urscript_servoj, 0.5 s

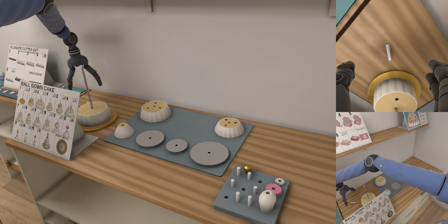R joints 93 -16 -135 45 -63 30 -157, 915 167 130, -2 -11 -99, 68 -73 7, 151, tips 0 -89 178, 15 85 180, -15 85 180. Torso joints 914. Base. Camera -150 -1113 788, 72 49 -49, 52 -85 -10
servoj([1.6163, -0.2797, -2.3512, 0.7898, -1.1047, 0.5310, -2.7342])
rq_move(2)
set_thumb([0.000, -0.089, 0.178])
set_index([0.015, 0.085, 0.180])
set_middle([-0.015, 0.085, 0.180])
set_torso([0.914])
set_base([0.000, 0.000, 0.0000])

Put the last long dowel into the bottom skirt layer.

servoj([1.5924, -0.2615, -2.3499, 0.8087, -1.0523, 0.5007, -2.7502])
rq_move(27)
set_thumb([0.000, -0.079, 0.177])
set_index([0.015, 0.078, 0.179])
set_middle([-0.015, 0.078, 0.178])
